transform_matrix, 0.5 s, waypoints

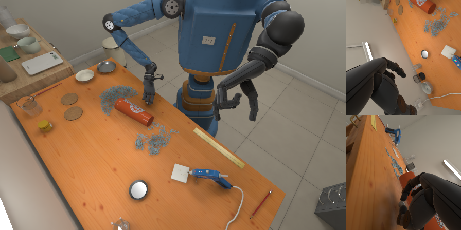R 310 -390 19, 43 -32 -84, 90 24 37, 2, tips 17 32 108, 25 57 109, 6 45 63, -14 43 57. L 712 -97 452, 76 6 -65, 18 94 29, 46, tips 17 -4 123, 27 -88 125, 6 -44 74, -13 -40 66. Camera 958 -276 789, -59 5 -81, 1 100 5
right matrix: -0.085 0.898 0.431 0.310 0.915 0.241 -0.323 -0.390 -0.394 0.367 -0.843 0.019; gripper: 0.002; thumb: 0.017 0.032 0.108; index: 0.025 0.057 0.109; middle: 0.006 0.045 0.063; ring: -0.014 0.043 0.057
left matrix: -0.626 0.179 0.759 0.712 0.336 0.940 0.055 -0.097 -0.703 0.290 -0.649 0.452; gripper: 0.046; thumb: 0.017 -0.004 0.123; index: 0.027 -0.088 0.125; middle: 0.006 -0.044 0.074; ring: -0.013 -0.040 0.066

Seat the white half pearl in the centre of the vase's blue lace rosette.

right matrix: -0.085 0.898 0.431 0.320 0.915 0.241 -0.323 -0.393 -0.394 0.367 -0.842 0.029; gripper: 0.000; thumb: 0.019 0.039 0.105; index: 0.024 0.051 0.106; ring: -0.013 0.043 0.057
left matrix: -0.627 0.180 0.758 0.712 0.337 0.940 0.056 -0.097 -0.702 0.290 -0.650 0.452; thumb: 0.017 -0.003 0.123; index: 0.028 -0.088 0.125
